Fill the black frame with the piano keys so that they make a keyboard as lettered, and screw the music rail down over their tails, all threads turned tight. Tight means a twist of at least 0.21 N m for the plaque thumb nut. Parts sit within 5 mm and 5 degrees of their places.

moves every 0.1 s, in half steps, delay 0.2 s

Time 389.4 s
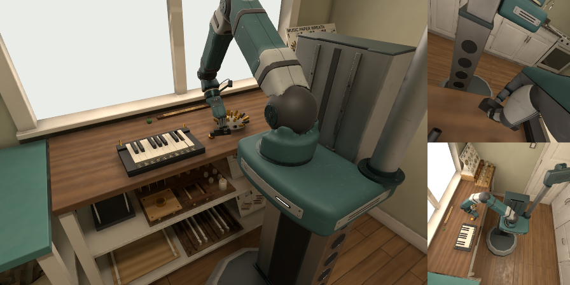C531 R511626475522597504511501401001t515535624i516558625m507545562e517512444

R494548506
R499534502500500500500t500507498i501493498
R501518498t500502499i500498499
R500506500t500499500i500501500
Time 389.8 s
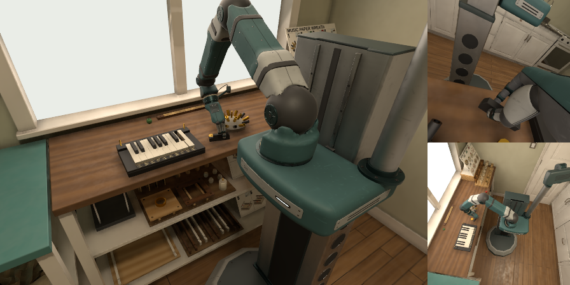C531 R510634476523597503511500401001t515535624i516558625m507545562e515519448

Rt500497500i499503500
Rt500495500i499505500
Rt500493500i499507500m500499505
Rm500499504
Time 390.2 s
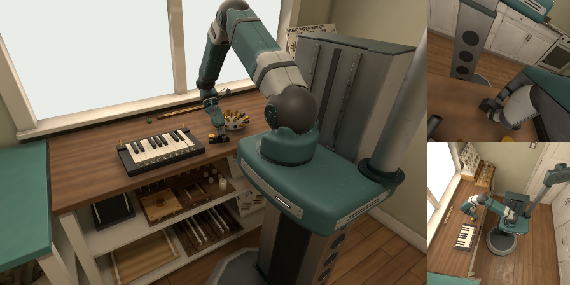C531 R510636476523597503511501401004t515533624i515561625m507545562e515519448

Ri500503500m500499508
R500498500m500500505
R500486500
R500470500t500494500i500506500m499500502
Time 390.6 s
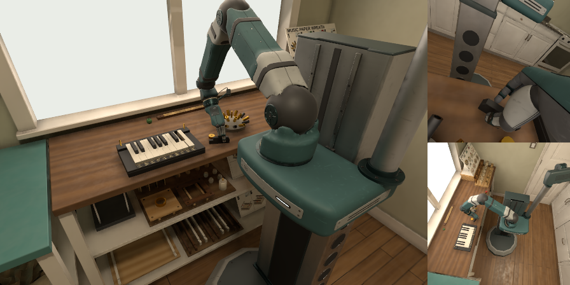C531 R510636476523597503511501401013t515527624i515567625m507543569e515519448

R500454500t500482500i500518500m499500502
R501446498t500471500i500529500m500500502
R500450500t500475500i500524500m500500502
R500460500m500500502
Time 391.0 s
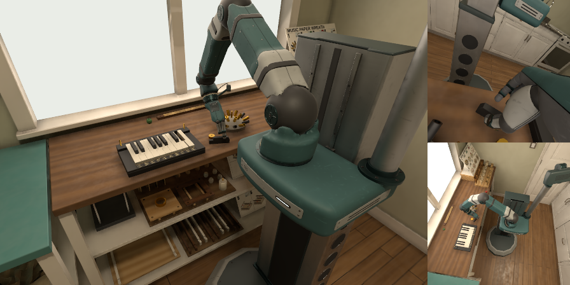C531 R510628476523597503511501401028t515517624i515578626m506544572e516513445

R500478500
hold
hold
hold
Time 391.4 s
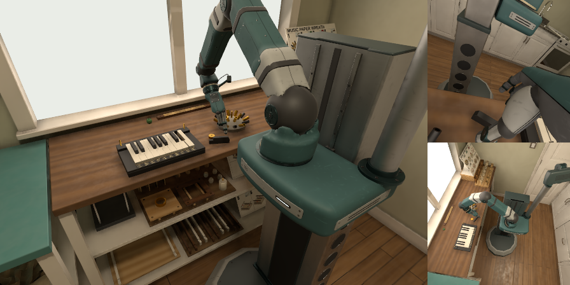C531 R510621476523597503511501401059t515496624i515597626m506544574e517510443

R485492490507502497500
R464486478516504493500
R440490460529506492500
R421498448538510493500
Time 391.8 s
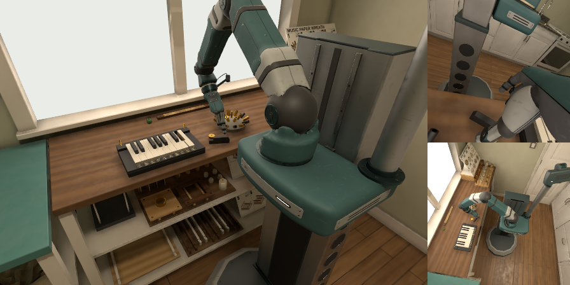C531 R506620474526596508510506401059t515496624i515597626m506544574e515507440

R415500444542514498500
R415500444541516502500
R416500445538518507500
R417500448535520512500
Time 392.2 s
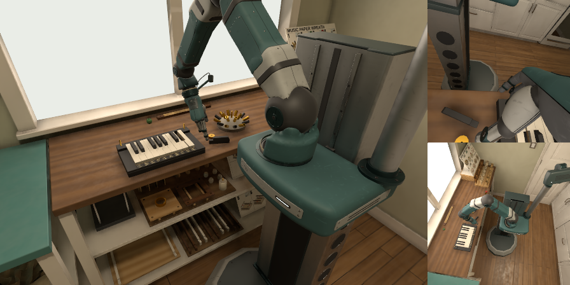C531 R487619462530589534501535406059t515496624i515597626m506544574e507499425

R416502450533522516500
R416502450528524520500
R415500451526524523500
R415500451523526527500
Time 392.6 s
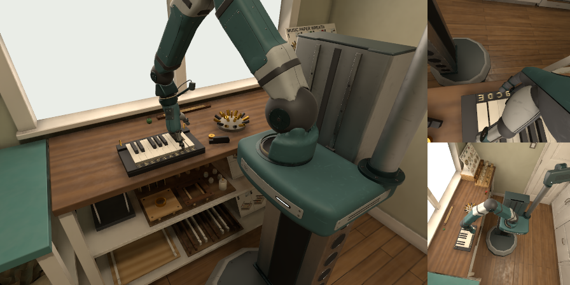C531 R468619450529582550481556419059t515496624i515597626m506544574e501495413

R413500450519530531500
R412500449515532533500
R411500446509532534500
R410500444506532535500
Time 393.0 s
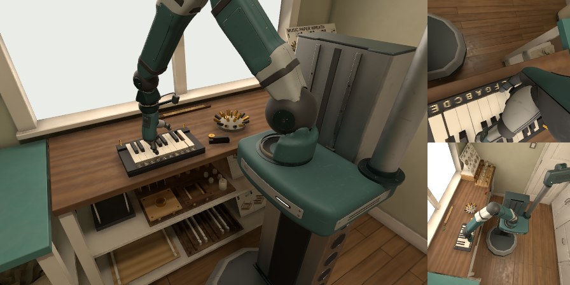C531 R449619440523580556453559435059t515496624i515597626m506544574e498493404

R409498443501532536500
R409498443497534538500
R408500444493534541500
R409498445489534540500
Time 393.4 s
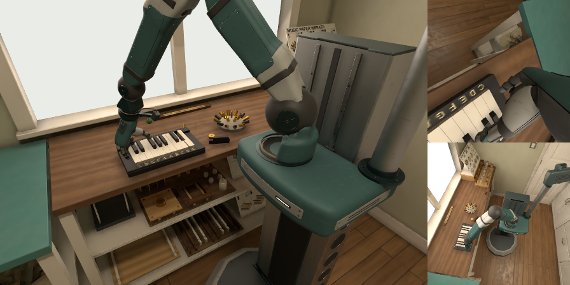C531 R429619428515584552424544451059t515496624i515597626m506544574e494494398

R410498444486532541500
R412500445482532543500
R414500446478530543500
R416500450476528539500
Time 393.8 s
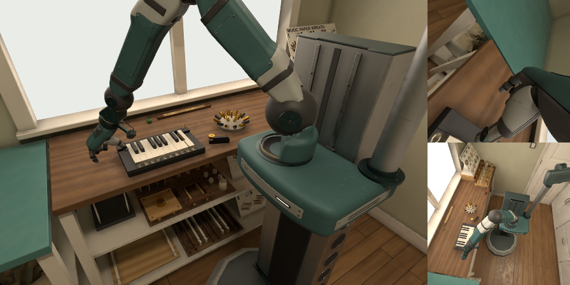C531 R409619416500591540406514470059t515496624i515597626m506544574e489497394

R430500458477522533500
R449500468481516526500
R473500483490508515500
R490500494497502505500
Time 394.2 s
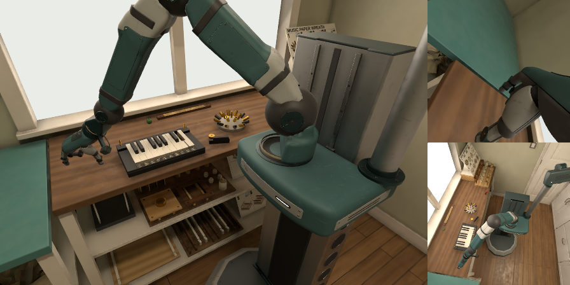C531 R394619407484595526402487487059t515496624i515597626m506544574e484502391

hold
hold
hold
B496500500
B489500500
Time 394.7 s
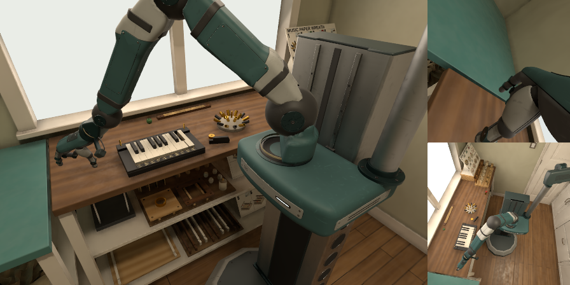C531 R393619406482595525402485488059t515496624i515597626m506544574e483503391

B481500500
B473500500
B465500500
B459500500
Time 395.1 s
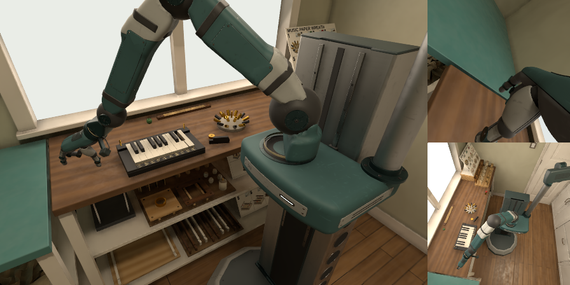C531 R398619409482595525402485488059t515496624i515597626m506544574e490503395

B453500500
B447500500
B441500499
B437500499
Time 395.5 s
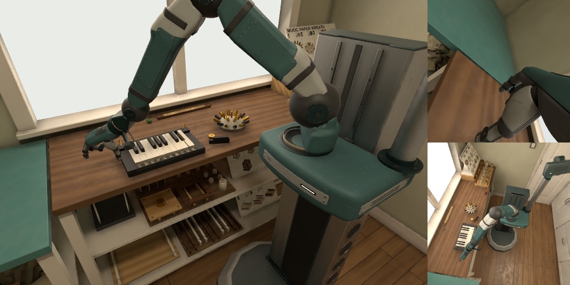C531 R414619419482595525402485488059t515496624i515597626m506544574e507503405

B434500500
B432500500
B430500500
B429500500
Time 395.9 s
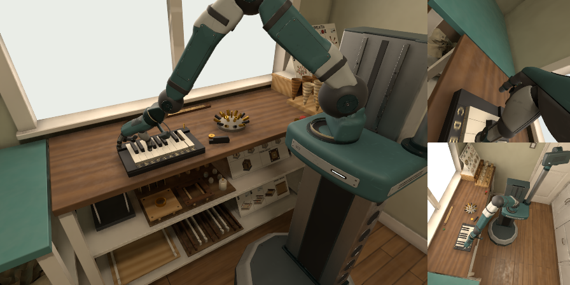C531 R438619433482595525402485488059t515496624i515597626m506544574e531503420

B429500500
B431500499
B433500499
B436500500
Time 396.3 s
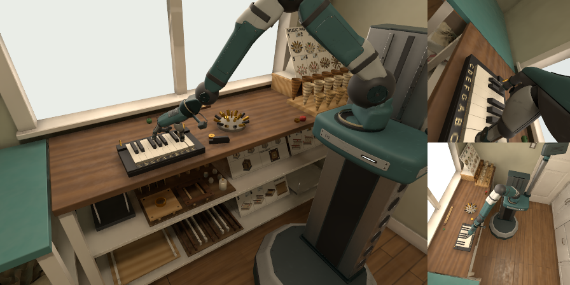C531 R464619450482595525402485488059t515496624i515597626m506544574e558503436

B439500500
B444500500
B450500500
B456500500
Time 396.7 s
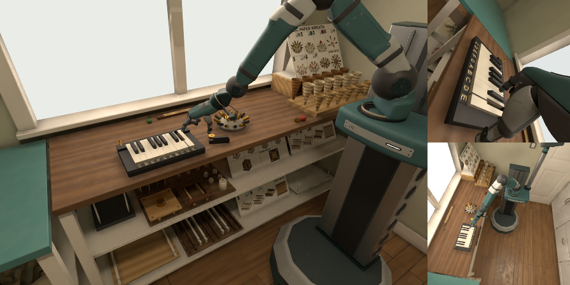C531 R488619464482595525402484488059t515496624i515597626m506544574e581503450

B462500499
B469500499
B477500500
B485500500
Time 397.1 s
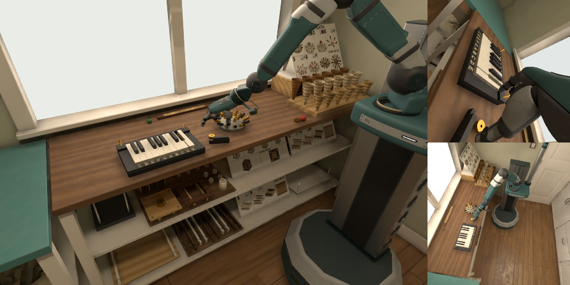C531 R504619474482595525402484488059t515496624i515597626m506544574e595503459

B493500500
hold
hold
hold
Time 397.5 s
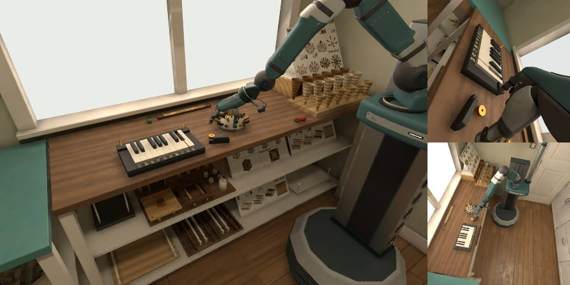C531 R509619477482595525402484488059t515496624i515597626m506544574e599503461

hold
R499518497
R496536495
R496542495
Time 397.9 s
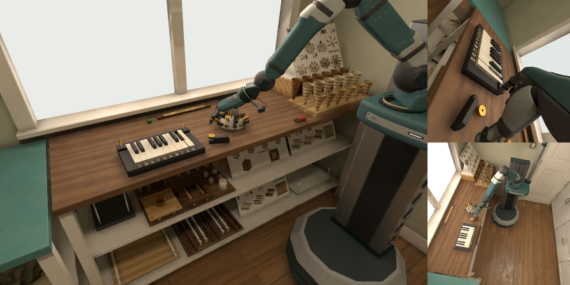C531 R509619476482595525402484488059t515496624i515597626m506544574e598504461

R498536496
R499522497
hold
hold
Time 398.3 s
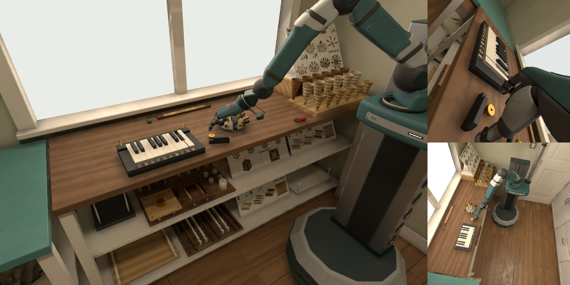C531 R508628476482595525402485488059t515496624i515597626m506544574e594508461

hold
R500520500501498498500
R498538499
R497540501
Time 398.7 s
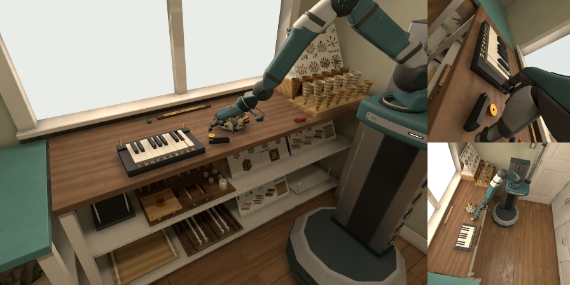C531 R508630475482595525402485487059t515496624i515597626m506544574e593510461

R500530500
R500516500
hold
R500500500
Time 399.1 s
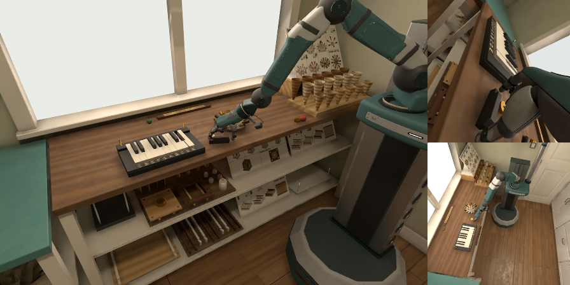C531 R508636475482595525402485487059t515496624i515597626m506544574e590514462

Rt500507500i500495500
Rt500512500i500489500
Rt500511500i500489500
Rt500504500i500498500
Rt500507500i500495500m500500497
